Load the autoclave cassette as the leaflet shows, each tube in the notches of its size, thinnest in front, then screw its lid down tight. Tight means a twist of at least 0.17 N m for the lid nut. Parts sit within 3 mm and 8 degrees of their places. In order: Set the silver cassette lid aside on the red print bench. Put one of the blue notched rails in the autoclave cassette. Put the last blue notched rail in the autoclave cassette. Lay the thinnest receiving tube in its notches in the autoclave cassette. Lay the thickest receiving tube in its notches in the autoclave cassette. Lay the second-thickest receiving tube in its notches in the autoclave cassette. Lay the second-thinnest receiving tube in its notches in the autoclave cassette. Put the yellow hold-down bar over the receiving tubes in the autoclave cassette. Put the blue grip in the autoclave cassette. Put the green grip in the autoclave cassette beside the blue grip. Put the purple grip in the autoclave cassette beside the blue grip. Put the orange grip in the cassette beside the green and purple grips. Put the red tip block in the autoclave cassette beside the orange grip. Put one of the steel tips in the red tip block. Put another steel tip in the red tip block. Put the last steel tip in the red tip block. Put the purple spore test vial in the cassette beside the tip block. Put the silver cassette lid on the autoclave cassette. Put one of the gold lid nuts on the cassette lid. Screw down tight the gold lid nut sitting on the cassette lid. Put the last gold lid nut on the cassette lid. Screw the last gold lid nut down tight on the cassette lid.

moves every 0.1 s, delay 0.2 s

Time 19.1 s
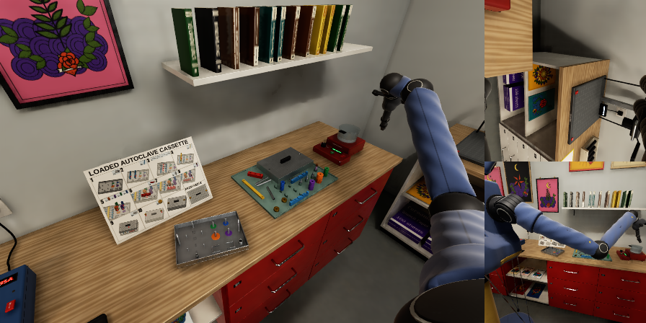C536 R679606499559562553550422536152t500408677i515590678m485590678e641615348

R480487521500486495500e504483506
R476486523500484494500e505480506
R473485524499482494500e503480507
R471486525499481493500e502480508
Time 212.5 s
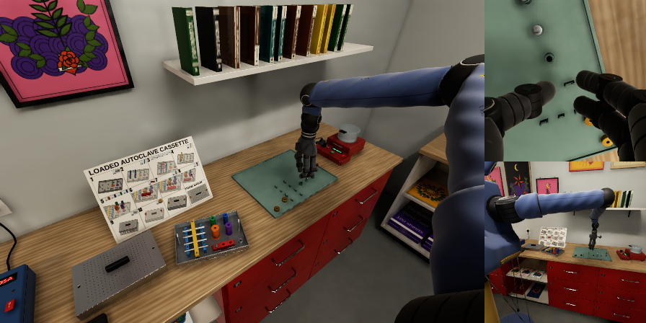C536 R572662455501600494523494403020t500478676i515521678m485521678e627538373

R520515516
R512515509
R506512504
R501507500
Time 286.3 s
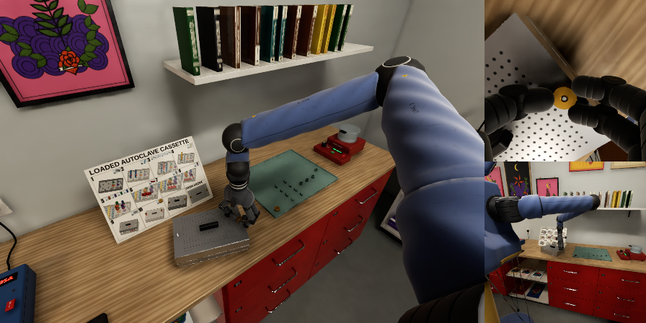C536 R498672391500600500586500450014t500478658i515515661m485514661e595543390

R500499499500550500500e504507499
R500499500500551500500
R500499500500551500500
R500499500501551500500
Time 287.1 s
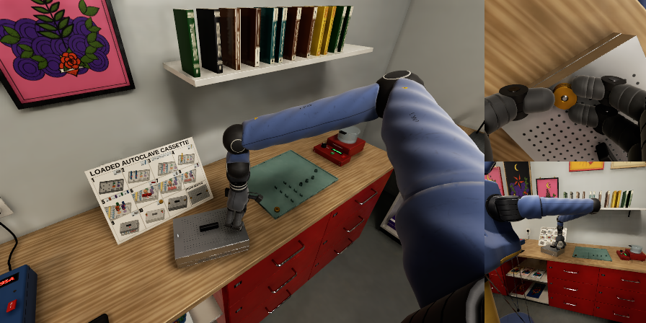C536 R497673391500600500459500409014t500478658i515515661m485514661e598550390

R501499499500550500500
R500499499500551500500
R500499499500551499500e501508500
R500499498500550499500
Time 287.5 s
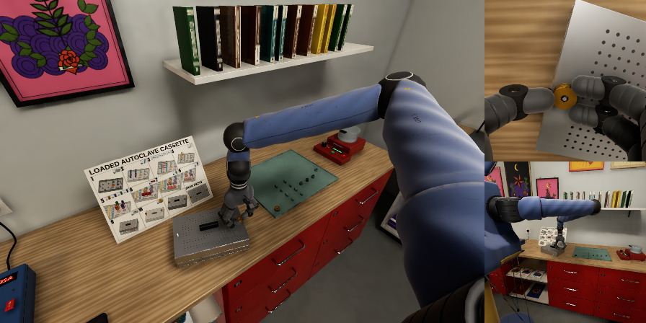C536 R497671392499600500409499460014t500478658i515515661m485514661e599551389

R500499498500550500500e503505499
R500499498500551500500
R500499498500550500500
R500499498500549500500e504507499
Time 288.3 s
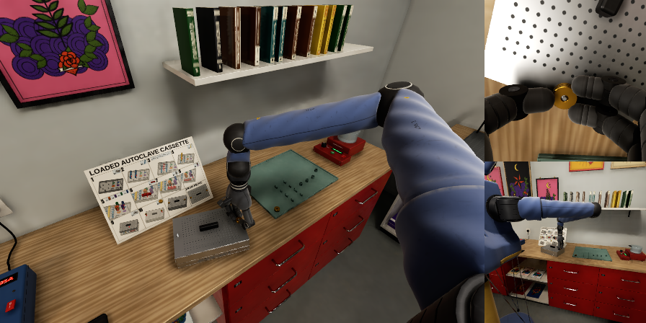C536 R497673391499600500446499584014t500478658i515515661m485514661e600557389

R499499498500500500500t500496500i500504500m500504500
Rt500494500i500509500m500509500
Rt500495500i500510499m500511499
Rt500498500i500507499m500508499
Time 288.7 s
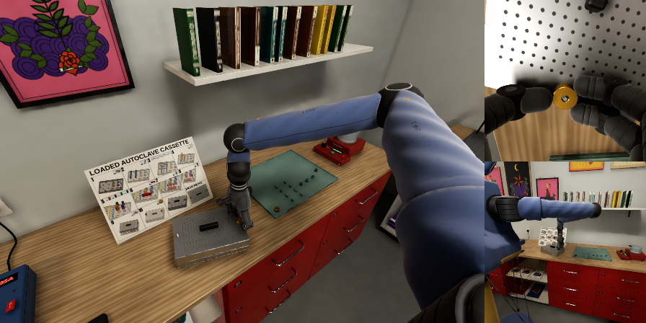C536 R497673391499600500452500588020t500475658i515518661m485517661e600557389

hold
Rt500501500m500501500
R500499499500493500500
R500499499500475500500
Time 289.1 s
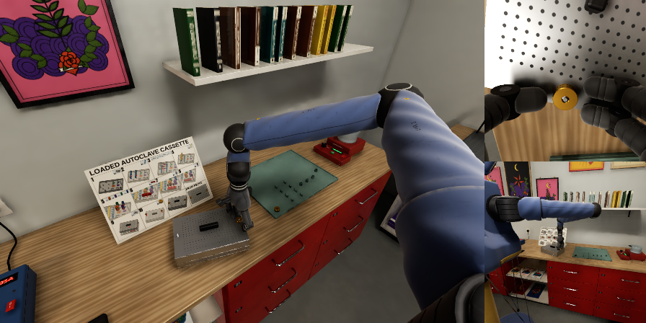C536 R497673391499600500452500588033t500471658i515527660m485527660e600557389

R500498498500459500500e501494500
R500498498501452500500
R500498499501451500500
R500499499500452500500e500497499
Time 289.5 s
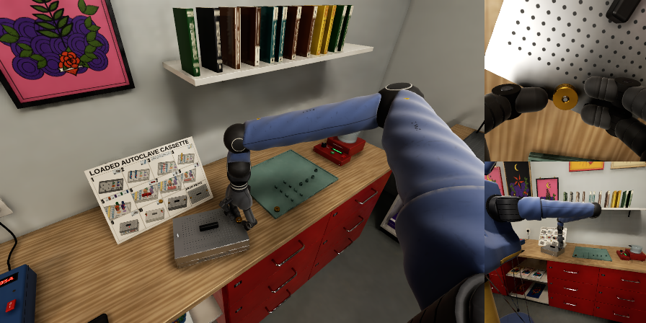C536 R497673391499600500427500568033t500472658i515527660m485527660e600557389

R499498500500452500500
R499498499500451500500
R499497499500450500500e498493501
R499499498500450499500
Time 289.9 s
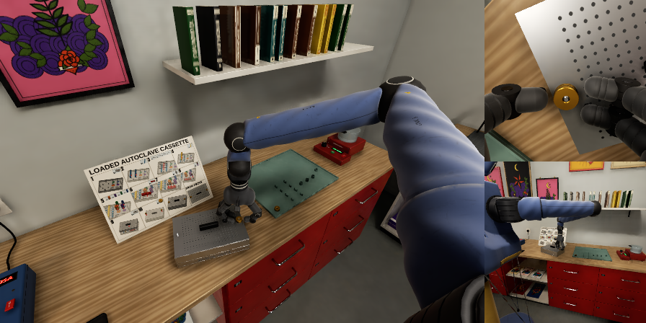C536 R498672391499600500400499504033t500472658i515527660m485527660e600553389

R499499499501450500500
R499500499500449500500e498496500
R500497500500449500500
R500497498500450500500e498492500
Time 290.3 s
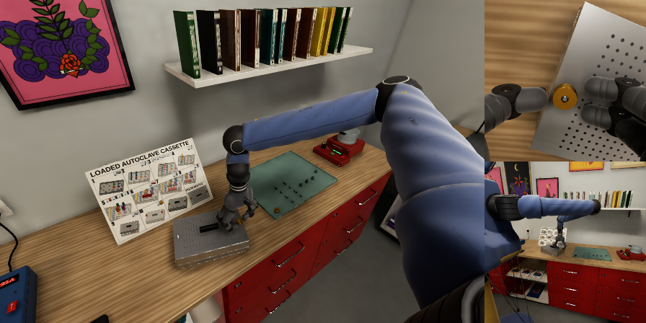C536 R497675391500600499422499437033t500472658i515527660m485527660e599553389

R500497498500451500500
R500499498500450500500
R500500498500449500500e498494500
R499499499501450500500
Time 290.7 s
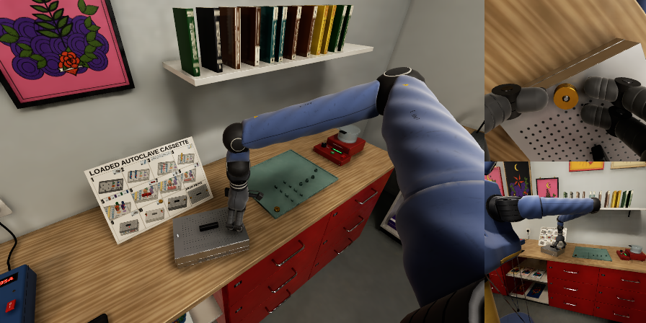C536 R497673391500600499485499401033t500472658i515527660m485527660e597548389

R499498499501450500500
R499498498500450500500e498495500
R499498499500449500500
R499498499500450500500e498493500
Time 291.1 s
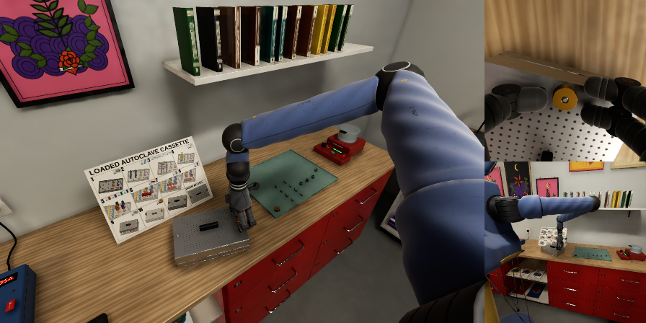C536 R498673391501600500555500416033t500472658i515527660m485527660e596545390

R500499499500450500500
R499498499500450500500
R500499499500449500500e500492499
R500498499500449500500
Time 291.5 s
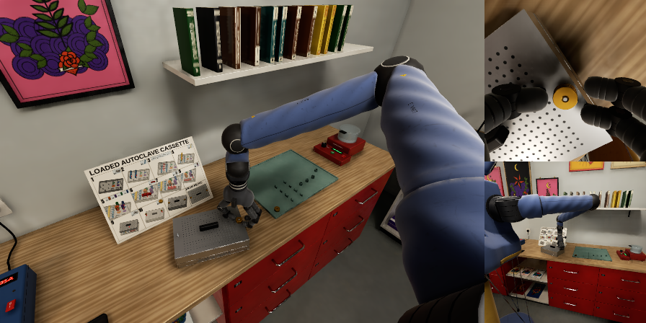C536 R497673391501600500597499475033t500472658i515527660m485527660e595542390

R500498498500450500500
R499498498500450500500e498495500
R499499499500449500500
R499499499500459500500e498493500
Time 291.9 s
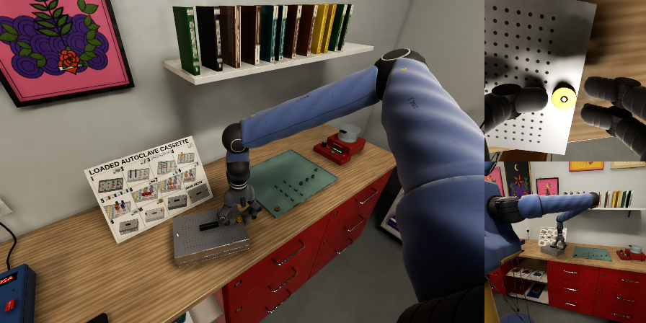C536 R498672391500600500589499546033t500472658i515527660m485527660e594538390

R500499498500479500500
R500498499500494500500
R500498499
R499498499500500500500
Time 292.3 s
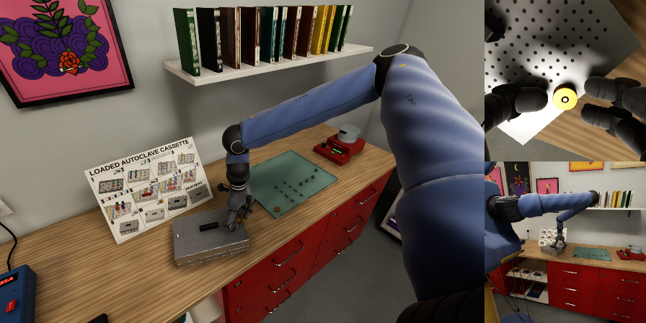C536 R497673391500600501550499586033t500472658i515527660m485527660e592536390

hold
hold
Rt500505500i500495500m500495500
hold
Ri500495500m500495500
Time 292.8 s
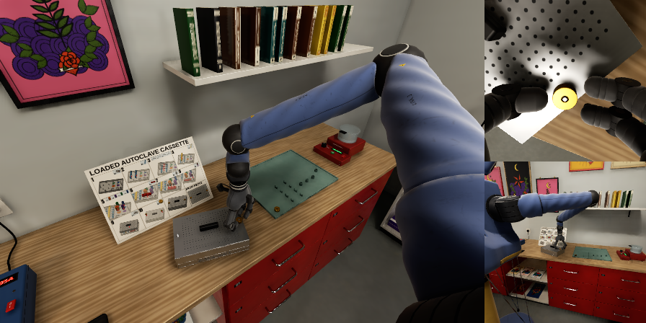C536 R497673391500600500550500587032t500472658i515527660m485527660e592535390

Rt500503500i500495500m500495500
Ri500495500m500495500
Rt500498500i500495500m500495500
Ri500495500m500495500
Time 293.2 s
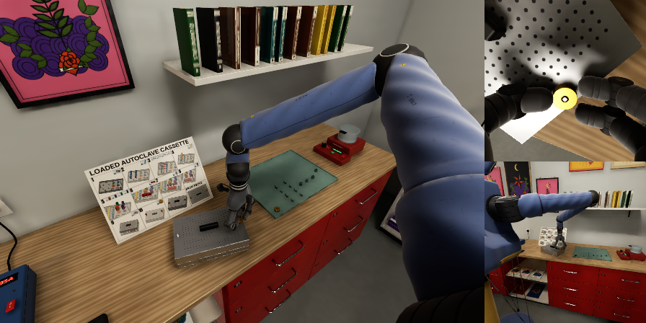C536 R497673391500600500550500587021t500477659i515520660m485520660e592535390

Ri500495500m500495500
Ri500495500m500495500
Rt500502500i500499500m500499500
Rt500504499i500499499m500498498
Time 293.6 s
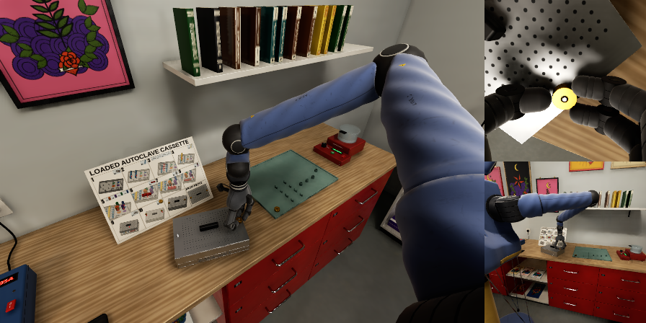C536 R497673391500600500550500587017t500475659i515515660m485515661e592535390

Rt500506498i500498498m500497498
Rt500507497i500496497m500495497
hold
R500499498500509500500t500505498
R500499498500529500500
R500499498500544500500m500494497
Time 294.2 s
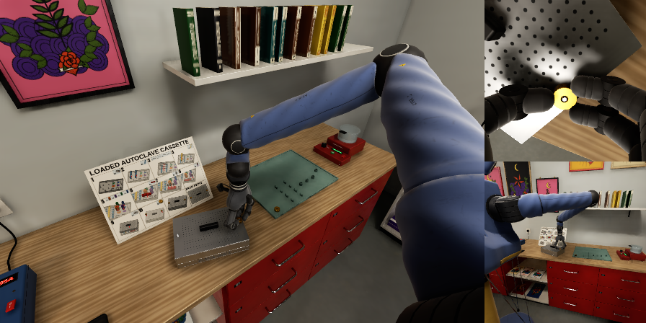C536 R497673391500600500550500587014t500478658i515514660m485515661e592535390

R500499498500550500500e504509500
R499499498500551500500
R499499498500551500500
R499499498501551500500e506510499
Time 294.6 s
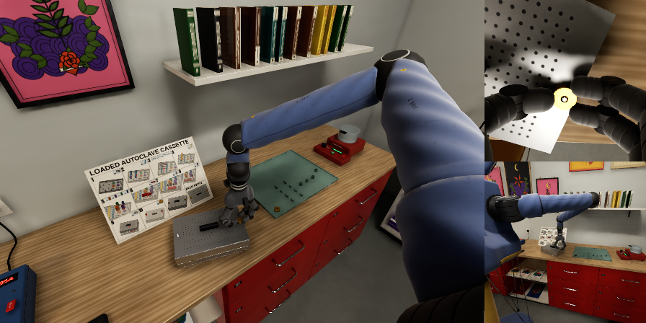C536 R498673391500600500587500549014t500478658i515514660m485515660e593539390

R499499498501551500500
R499498499500550500500
R499498499500550500500e504508500
R499499499500551500500
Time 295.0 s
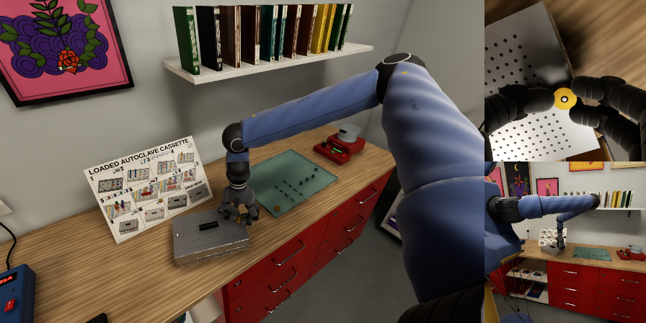C536 R497671391500600500597500477014t500478658i515514660m485515660e595541390

R499499499500551500500
R499499499500550500500e505508499
R499499499500550500500
R499499499500551500500
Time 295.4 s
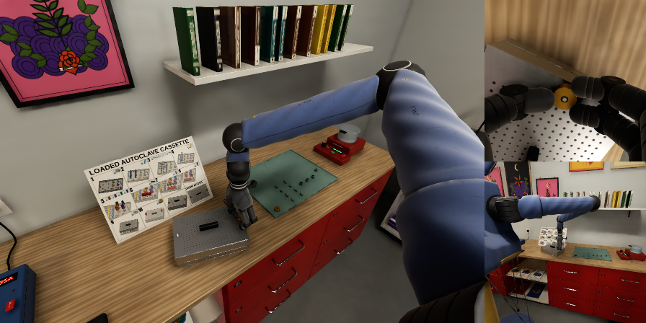C536 R498672391500600499557499418014t500478658i515514660m485515661e596545390

R499499499500551500500e505508499
R500499499500550499500
R500498499500550499500
R500498500500551500500e503507499
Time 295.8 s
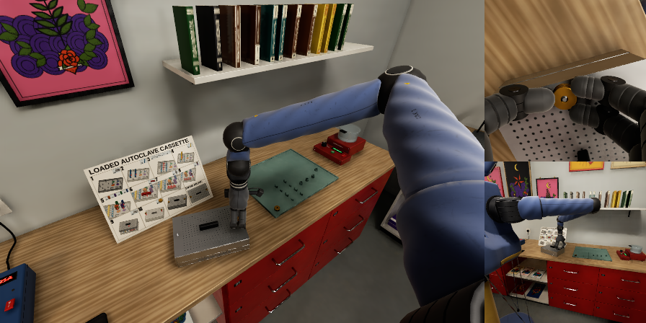C536 R497671391500600499487499401014t500478658i515514660m485515661e598547389

R500498499501551500500
R500498499501551500500
R500499499500550500500m500493496e504509498
R500499499500550500500i500495498
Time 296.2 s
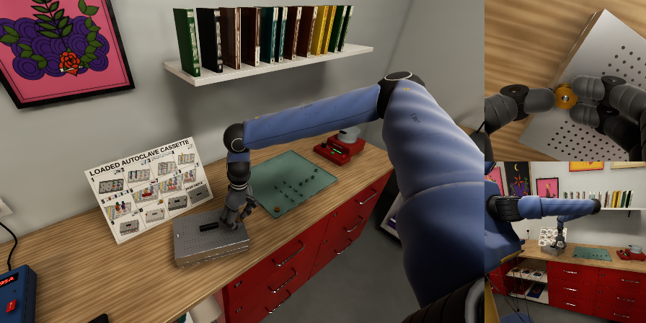C536 R497673391500600500424499435014t500479658i515515660m485516661e599551389

R500499499500550500500
R500499499500551500500t500503499e503506500
R500499499500551500500
R500499499500551500500
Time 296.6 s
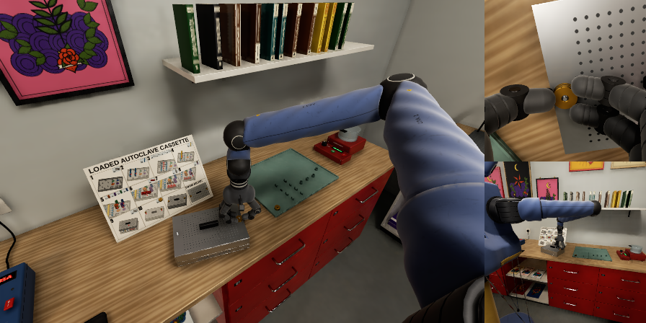C536 R497670391499600500400499503014t500479658i515515660m485515661e600552389

R501500499500549500500
R501500498500547500500m500494497
R500500498500535500500t500501500i500498499m500498499e502501500
R500500498500516500500t500499500i500501500m500501500
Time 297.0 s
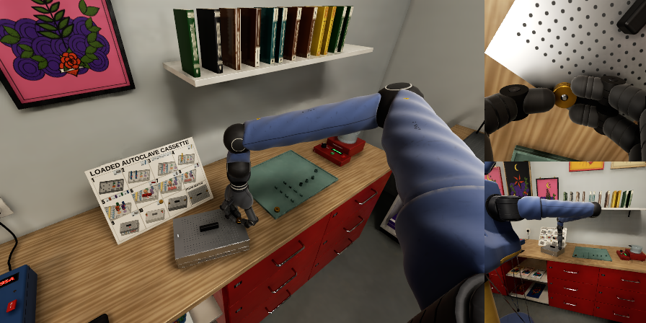C536 R497673392499600500427499568014t500479658i515515660m485515660e601557389

Rt500498500i500502500m500502500
Rt500497500i500504500m500503500
Rt500496500i500504500m500504500
Rt500493500i500511500m500510500
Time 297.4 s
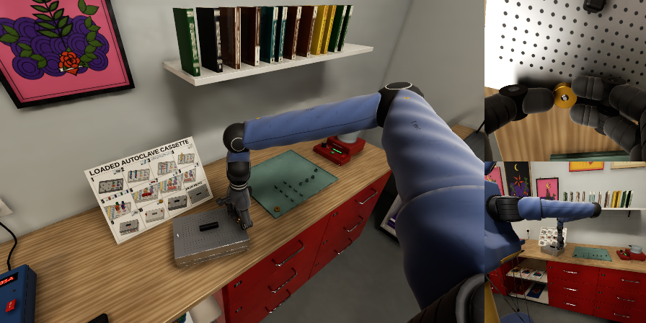C536 R497672391500600501452499588016t500478658i515515660m485516660e600557389

Rt500496501i500509500
hold
hold
Rt500501500
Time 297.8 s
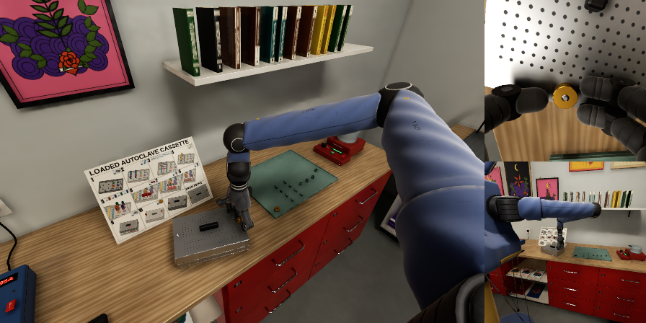C536 R497673391500600501452499588031t500472658i515525660m485524660e600557389

hold
R500499499500499500500
R500499499500486500500
R500499498500467500500
R499498498500455500500e501495500
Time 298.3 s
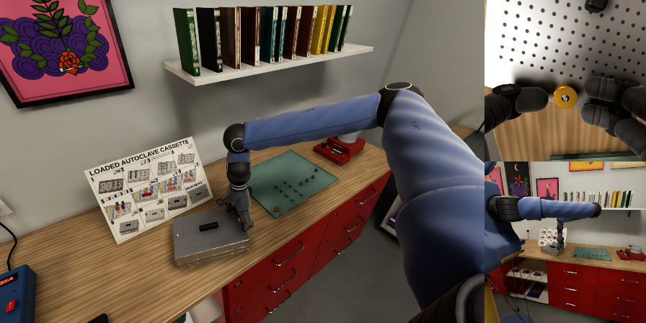C536 R497673391499600500451499587032t500472658i515527660m485527660e600557389

R499498499500451500500
R499498499500450500500
R499499499500449500500e498495500
R499498499500449500500
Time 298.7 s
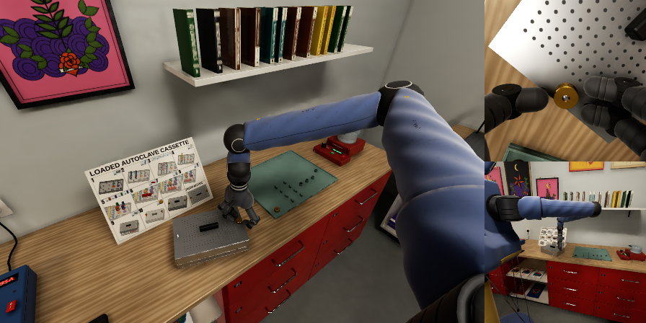C536 R497673391499600500412499548032t500472658i515527660m485527660e600556389

R500498499500450500500
R499498499500450500500e500496500
R499499499501450500500
R499499498501449500500e499494500
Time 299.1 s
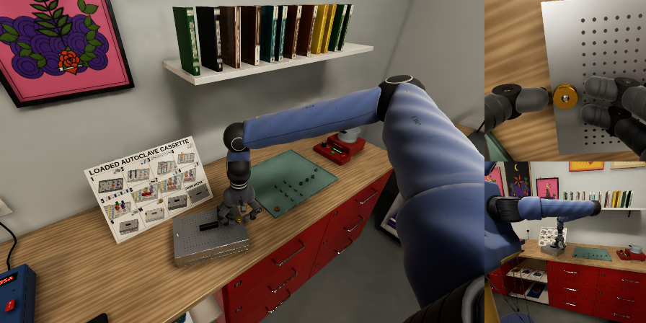C536 R498672391499600499403499476032t500472658i515527660m485527660e600552389

R499498498500449500500
R500499498500450500500e498493500
R500499499500450500500
R499499499500449500500
